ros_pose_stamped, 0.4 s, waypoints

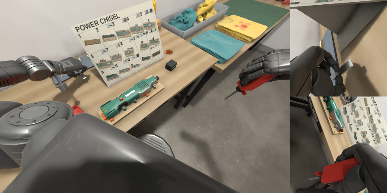R 442 -209 180, 21 6 -98, -17 99 3, 34, tips 5 20 124, 22 66 126, 5 71 127, -13 60 122, -28 61 108. L 279 558 39, 20 41 -89, -95 31 -7, 0, tips 17 -36 106, 19 -55 108, 7 -45 62, -10 -43 56, -22 -42 50. Base. Head 26 57. Camera 86 31 469, 43 23 -87, 43 -90 -3
right_pose: {position: {x: 0.4416, y: -0.2090, z: 0.1800}, orientation: {x: -0.083, y: 0.991, z: 0.022, w: 0.106}}
right_gripper: {position: 0.0338}
right_thumb: {thumb_x: 0.0053, thumb_y: 0.0201, thumb_z: 0.1240}
right_index: {index_x: 0.0217, index_y: 0.0664, index_z: 0.1258}
right_middle: {middle_x: 0.0047, middle_y: 0.0714, middle_z: 0.1265}
right_ring: {ring_x: -0.0127, ring_y: 0.0602, ring_z: 0.1218}
right_little: {little_x: -0.0278, little_y: 0.0612, little_z: 0.1084}
left_pose: {position: {x: 0.2794, y: 0.5578, z: 0.0386}, orientation: {x: -0.578, y: 0.782, z: 0.108, w: 0.205}}
left_gripper: {position: 0.0000}
left_thumb: {thumb_x: 0.0173, thumb_y: -0.0356, thumb_z: 0.1056}
left_index: {index_x: 0.0187, index_y: -0.0546, index_z: 0.1078}
left_middle: {middle_x: 0.0067, middle_y: -0.0451, middle_z: 0.0622}
left_ring: {ring_x: -0.0102, ring_y: -0.0426, ring_z: 0.0556}
left_little: {little_x: -0.0220, little_y: -0.0422, little_z: 0.0504}
base: {forward: 0.0000, left: 0.0000, turn_left: 0.000}
head: {pan: 0.450, tilt: 1.000}

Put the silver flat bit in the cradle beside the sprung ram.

right_pose: {position: {x: 0.4409, y: -0.2087, z: 0.2844}, orientation: {x: -0.083, y: 0.991, z: 0.022, w: 0.106}}
right_gripper: {position: 0.0192}
right_thumb: {thumb_x: 0.0122, thumb_y: 0.0611, thumb_z: 0.1100}
right_index: {index_x: 0.0195, index_y: 0.0447, index_z: 0.1178}
right_middle: {middle_x: 0.0053, middle_y: 0.0556, middle_z: 0.1207}
right_ring: {ring_x: -0.0118, ring_y: 0.0571, ring_z: 0.1207}
left_pose: {position: {x: 0.2774, y: 0.5562, z: 0.0381}, orientation: {x: -0.577, y: 0.785, z: 0.105, w: 0.201}}
left_gripper: {position: 0.0004}
left_thumb: {thumb_x: 0.0181, thumb_y: -0.0407, thumb_z: 0.1031}
left_index: {index_x: 0.0197, index_y: -0.0490, index_z: 0.1049}
left_middle: {middle_x: 0.0067, middle_y: -0.0452, middle_z: 0.0621}
left_ring: {ring_x: -0.0107, ring_y: -0.0421, ring_z: 0.0563}
left_little: {little_x: -0.0216, little_y: -0.0422, little_z: 0.0503}
base: {forward: 0.0001, left: -0.0001, turn_left: 0.000}
